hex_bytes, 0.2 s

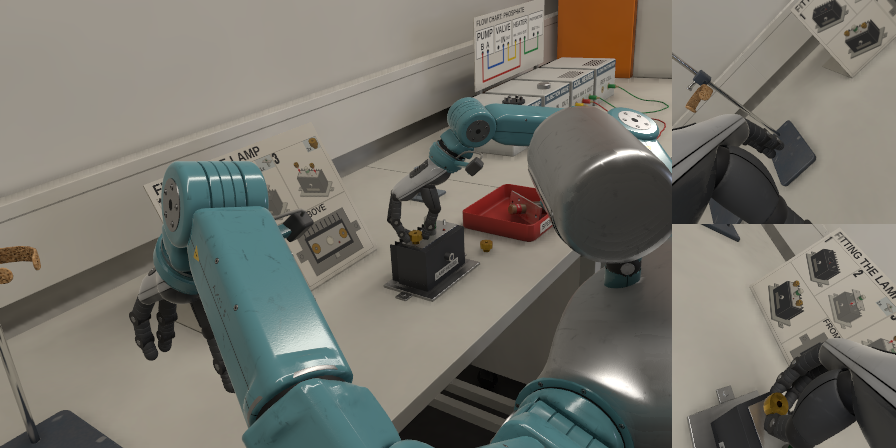R 95 496 1105, 1 100 0, -99 1 15, 15, tips 13 32 123, 24 64 125, 6 61 124. L -183 370 565, 0 100 0, 76 0 -65, 96, tips 15 12 123, 21 -106 124, 4 -106 125. Base. Camera 603, -4 39 92, 99 10 0

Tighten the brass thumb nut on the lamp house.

80880080680480CD2EFC67F778383B80883881980083B821800800800800800800000800800800800800800800800800800800800
